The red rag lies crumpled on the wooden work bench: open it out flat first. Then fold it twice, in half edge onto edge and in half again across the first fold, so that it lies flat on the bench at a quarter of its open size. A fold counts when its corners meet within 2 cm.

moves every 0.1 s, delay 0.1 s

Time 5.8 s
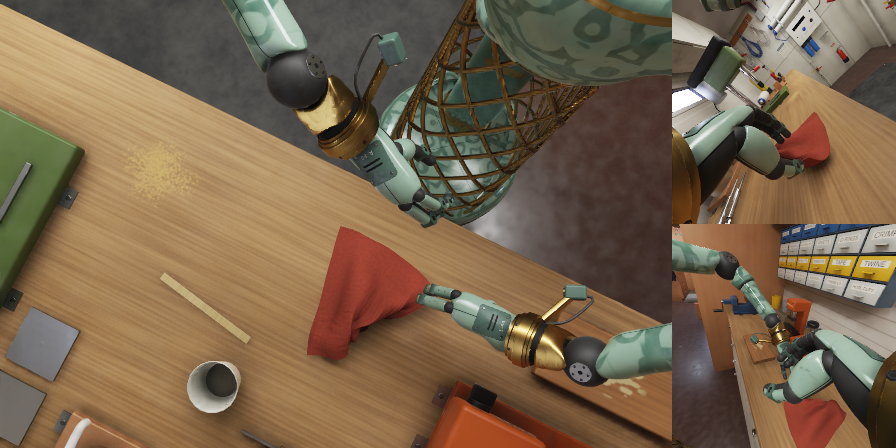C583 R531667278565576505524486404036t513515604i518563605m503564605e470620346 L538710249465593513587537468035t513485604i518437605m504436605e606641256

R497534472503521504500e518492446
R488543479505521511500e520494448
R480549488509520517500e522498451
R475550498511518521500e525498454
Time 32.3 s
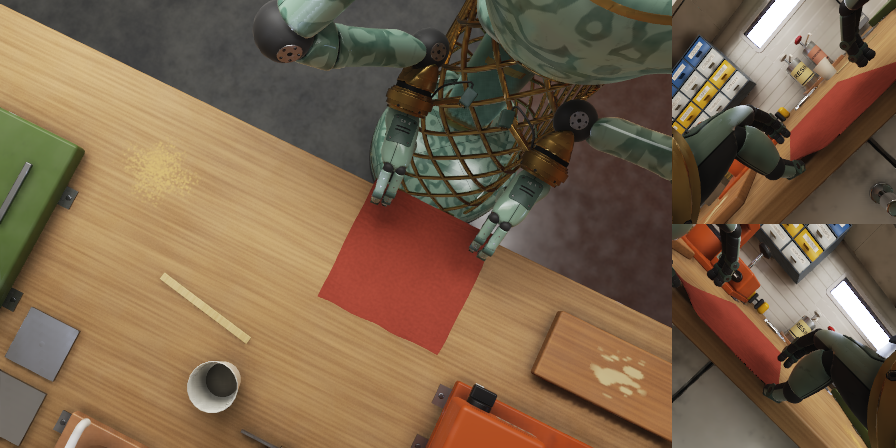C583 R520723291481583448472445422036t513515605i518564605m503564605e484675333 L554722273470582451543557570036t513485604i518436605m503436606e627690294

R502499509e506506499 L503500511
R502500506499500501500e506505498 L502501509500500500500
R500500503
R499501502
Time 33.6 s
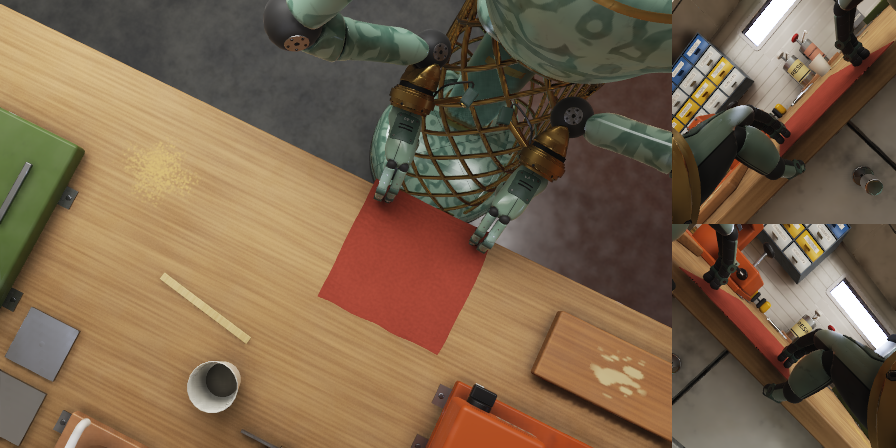C583 R521729292480582446472443423037t513515605i518564605m503564605e486680337 L555729275470582451543558570036t513485604i518436605m503436606e627691295

hold
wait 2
Rt500504500i500497501m500495500 L499501502t500496500i500503500m500505499
Rt500505500i500496500 L500501503t500495500i500504500
R499501502t500505500i500495500m500495500 L500500503i500504500m500505500
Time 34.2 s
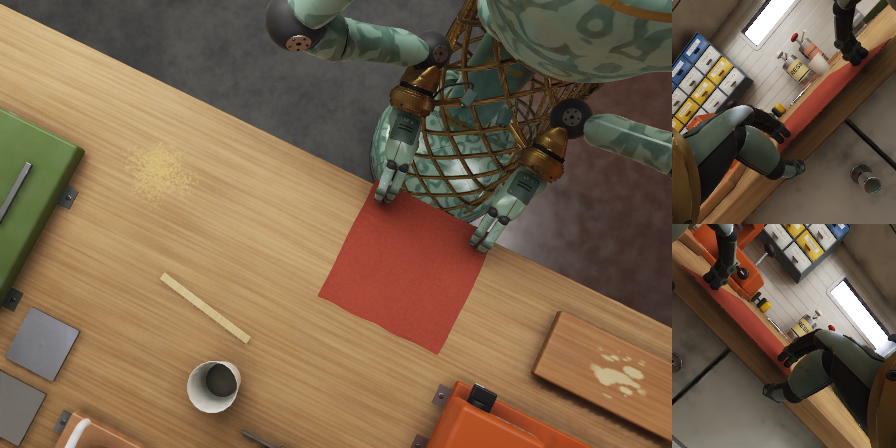C583 R521729292480582446472443423035t513516605i518564605m503564606e487680337 L556729275470582451543558570034t513484604i518437605m503436605e627691295

R500500503t500505500i500494500m500494500 L500500503t500496500i500504500m500505500
R500500503t500504500m500494499 L499499503t500496500i500504500m500505500
R499499502t500504500i500494500m500494499 L499499502i500504500m500506500
R499499502t500504500i500493500m500493500 L499498501t500496500i500504500m500506500
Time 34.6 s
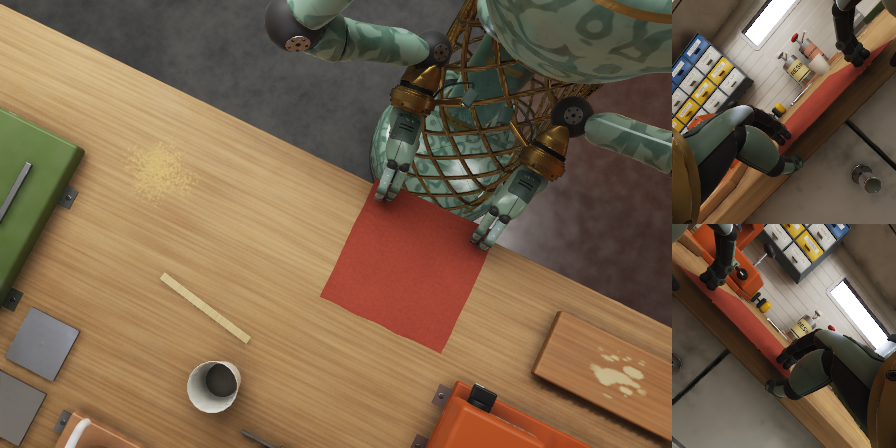C583 R522729292480582446472443423025t513522605i518559606m503560606e486680337 L556729275470582451543557570025t513479604i518441605m503441605e627691295

R499499502t500504500i500493500m500495500 L499498501t500496500i500504500m500506500
R499499501t500504500i500493500m500495500 L499499501t500496500i500504500m500506499
R498499501t500504500i500492499m500494499 L499499501t500496500i500504500m500506500
R498498501t500505500i500492499m500494500 L499498501t500496500i500504500m500506500
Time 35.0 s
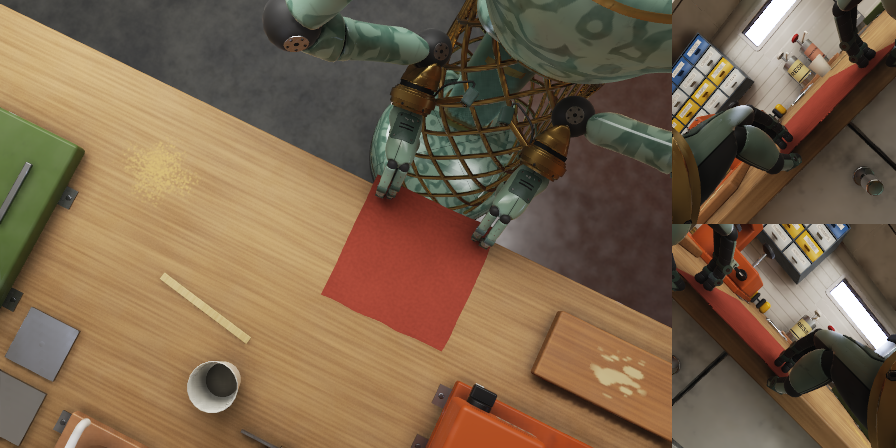C583 R521727292480582447472443423015t513526605i518553606m503554606e486679337 L556728275470582451543557570015t513475604i518446605m503448605e627691295

Rt500505500i500492499m500495500 L499498501t500496500i500504500m500505500
R499499501t500505500i500493500m500495500 L499498501t500496500i500505500m500506500
R499499501t500506500i500493500m500494500 Lt500496500i500505500m500506500
Rt500506499i500492498m500494499 L499500502t499496500i500505500m500506500
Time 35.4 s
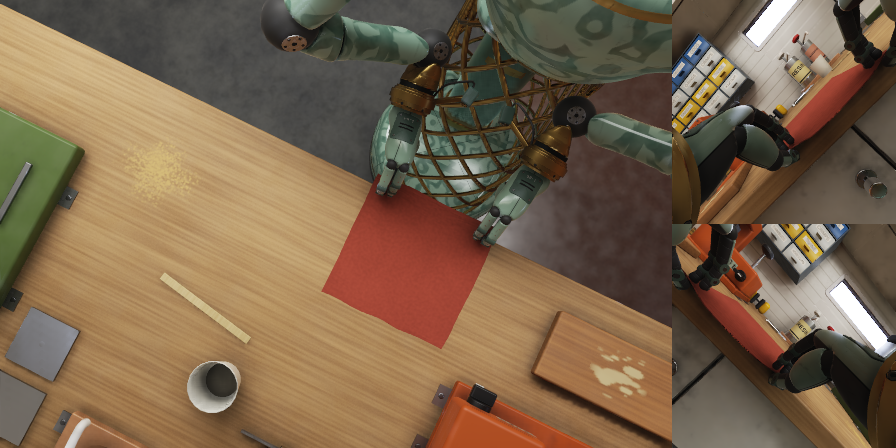C583 R521726291480582447472443423004t513530605i518547607m503547606e485679337 L556726275470582451543557570005t513470604i518451605m503454606e627691294

Rt500507500i500495499m500494500 Lt499495500i500505500m500506499
Rm500493499 Lt500495500i500505500m500506499
R499502502t499503499m500493499 Lt500493500i500506500m500502499
Rt500510497i499491497m501496498 Lt500495499i500507498
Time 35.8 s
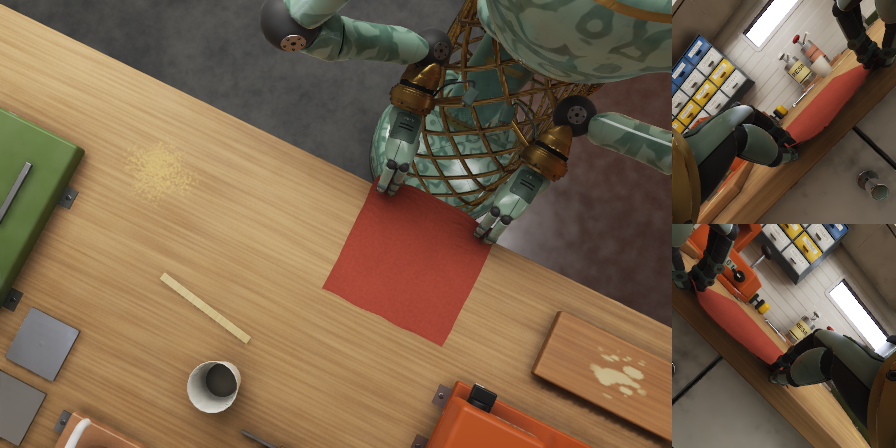C583 R521726291480582446472443423000t514532606i519547607m503543607e485679337 L555726275470582451543558570001t513469606i518455606m503457607e627691294

Rt500517495i498486495m501493497 Lt500493498i500505499m501505498
Rt501522493i498484494m501492496 Lt500487496i499508497m501508497
Lt501481494i498510496m501510496
Ri497485494 Lt501479492i498512495
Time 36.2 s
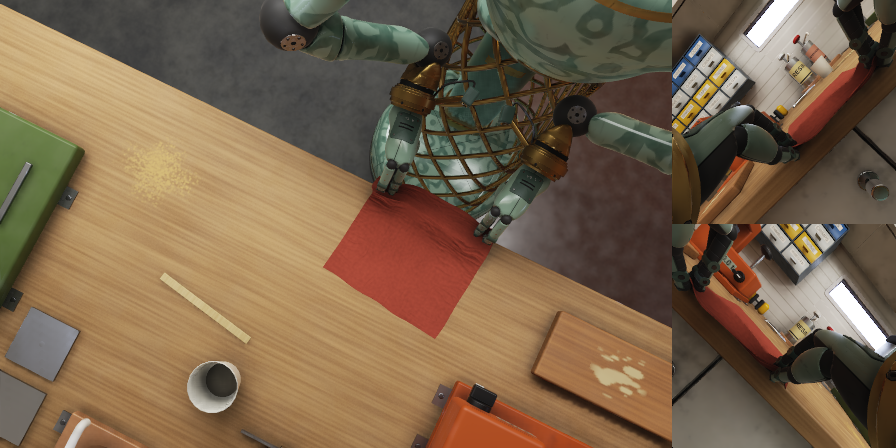C583 R521726291480582446472443423000t513535606i521543606m503542607e485679337 L555726275470582451543558570000t513469606i518457606m503457607e627691294

R498503502500500500500t501520493i494488495 Lm501510495
Rt502520493i495487494m502492496 Lt502480493
hold
hold
